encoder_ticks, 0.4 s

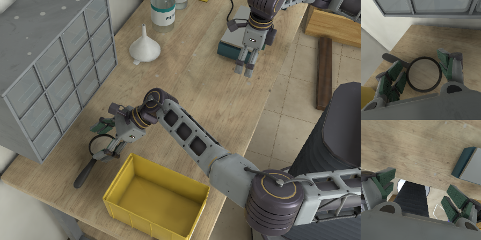R joints 89 16 -65 93 90 -115 77, 508 18 1076, 0 0 -100, 0 -100 0, 112. L joints 104 42 -117 79 50 -66 90, 810 403 947, 62 48 -62, 61 -79 0, 82. Torso joints 256. Camera 390 833 1920, 21 -52 -83, -91 -42 4
3062,2234,1314,3107,3074,737,2919,112,3236,2528,716,2944,2612,1303,3069,82,256

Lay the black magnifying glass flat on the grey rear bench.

3120,2315,1253,3142,3143,783,2896,112,3250,2528,717,3020,2598,1273,3097,72,255
